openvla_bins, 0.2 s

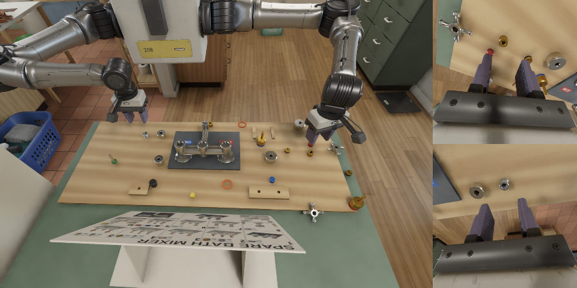R -279 -95 760, 5 62 78, -100 -1 7, 40. L 318 -25 669, 5 62 78, -96 26 -15, 40. Base. Camera 1485, -5 -62 -78

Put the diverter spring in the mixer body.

128 136 137 128 128 128 108 129 135 136 128 128 128 108 128 128 128
